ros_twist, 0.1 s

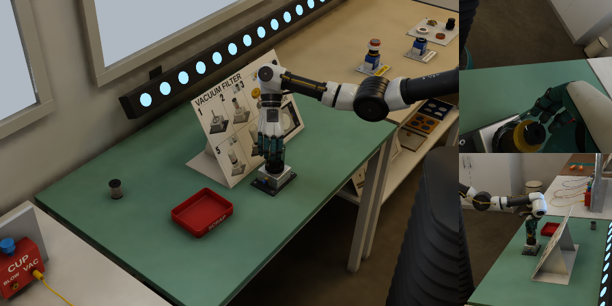R 538 -290 117, 0 0 -100, -17 98 0, 54, tips 16 13 124, 22 83 125, 4 81 125, -12 73 122, -27 75 109. Base. Camera 423 1041 1161, 15 -77 -62, -98 -19 0

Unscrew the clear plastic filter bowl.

twist: {linear: {x: 0.000, y: 0.000, z: 0.000}, angular: {x: 0.00, y: -0.02, z: -1.12}}
gripper: {position: 0.064}
thumb: {thumb_x: 0.002, thumb_y: -0.055, thumb_z: 0.001}
index: {index_x: -0.010, index_y: 0.031, index_z: 0.000}
middle: {middle_x: 0.001, middle_y: 0.039, middle_z: 0.000}
ring: {ring_x: 0.000, ring_y: 0.074, ring_z: 0.000}
little: {little_x: 0.000, little_y: 0.074, little_z: 0.000}
cmd_vel: {linear: {x: 0.000, y: 0.000}, angular: {z: 0.00}}
